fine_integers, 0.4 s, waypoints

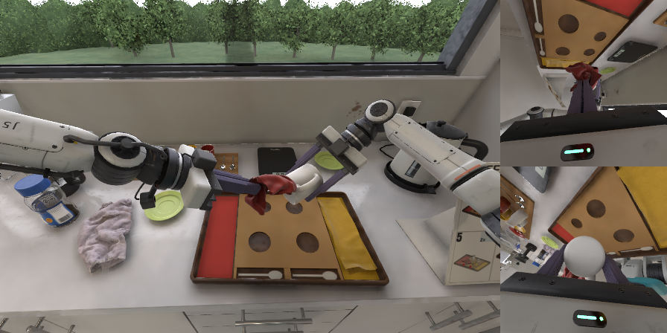R 541 -164 144, -15 69 -71, -82 -49 -30, 76. L 469 -27 215, 31 -77 -57, 93 37 0, 2. Base. Head -3 39. Camera 156 -5 530, 78 -4 -63, -5 -100 0
54094,-16408,14353,-22048,10909,6321,7609,46945,-2737,21497,12606,18685,-6668,203,0,0,0,-531,6802

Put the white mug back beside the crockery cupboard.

53462,-16240,14681,-20590,10847,7241,6600,46862,-1561,22180,12872,18574,-6802,0,8,-6,-2,-537,6804
